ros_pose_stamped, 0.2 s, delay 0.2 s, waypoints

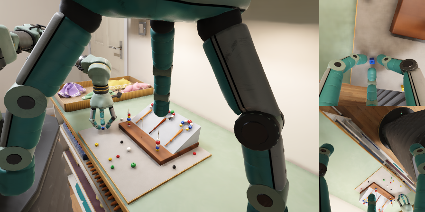R 330 -170 360, 0 0 -100, -57 82 0, 142, tips 0 -82 147, 71 41 147, -71 41 147. L 298 451 33, 0 0 -100, 89 -45 0, 22, tips 0 19 147, 16 -9 147, -16 -9 147. Base. Camera 299 -282 448, 29 87 -41, 95 -29 7
right_pose: {position: {x: 0.3296, y: -0.1700, z: 0.3604}, orientation: {x: 0.301, y: -0.954, z: -0.001, w: 0.001}}
right_gripper: {position: 0.1421}
right_thumb: {thumb_x: 0.0000, thumb_y: -0.0818, thumb_z: 0.1467}
right_index: {index_x: 0.0707, index_y: 0.0407, index_z: 0.1467}
right_middle: {middle_x: -0.0707, middle_y: 0.0407, middle_z: 0.1467}
left_pose: {position: {x: 0.2978, y: 0.4507, z: 0.0328}, orientation: {x: -0.853, y: -0.523, z: 0.002, w: 0.001}}
left_gripper: {position: 0.0218}
left_thumb: {thumb_x: 0.0000, thumb_y: 0.0192, thumb_z: 0.1469}
left_index: {index_x: 0.0161, index_y: -0.0092, index_z: 0.1467}
left_middle: {middle_x: -0.0165, middle_y: -0.0094, middle_z: 0.1466}
base: {forward: 0.0000, left: 0.0000, turn_left: 0.000}

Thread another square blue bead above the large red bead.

right_pose: {position: {x: 0.3297, y: -0.1708, z: 0.3603}, orientation: {x: 0.296, y: -0.955, z: -0.002, w: 0.000}}
left_pose: {position: {x: 0.2970, y: 0.4502, z: 0.0240}, orientation: {x: -0.853, y: -0.522, z: 0.003, w: 0.001}}
left_gripper: {position: 0.0216}
left_index: {index_x: 0.0163, index_y: -0.0091, index_z: 0.1468}
left_middle: {middle_x: -0.0166, middle_y: -0.0094, middle_z: 0.1466}
base: {forward: 0.0002, left: 0.0000, turn_left: 0.000}
